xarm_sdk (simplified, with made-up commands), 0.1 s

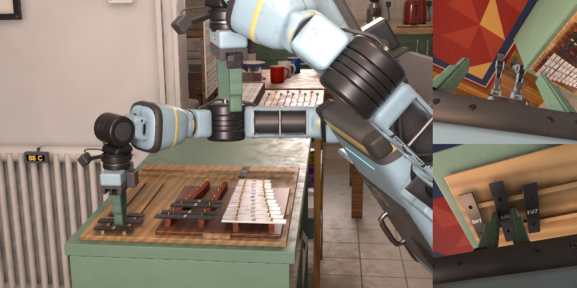R 670 -216 32, 0 0 -100, -31 -95 0, 19. L 471 146 366, 0 0 -100, 0 -100 0, 110. Base. Camera 679 1368 600, -14 -96 -25, -99 16 -3
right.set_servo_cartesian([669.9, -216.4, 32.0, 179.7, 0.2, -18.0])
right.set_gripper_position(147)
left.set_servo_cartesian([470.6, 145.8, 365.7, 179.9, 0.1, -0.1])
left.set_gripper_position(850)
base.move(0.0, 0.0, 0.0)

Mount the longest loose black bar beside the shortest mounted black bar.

right.set_servo_cartesian([669.5, -216.6, 49.2, 179.7, 0.1, -18.0])
right.set_gripper_position(0)
left.set_servo_cartesian([470.6, 145.9, 365.5, 179.9, 0.1, -0.1])
base.move(-0.1, -0.2, 0.0)
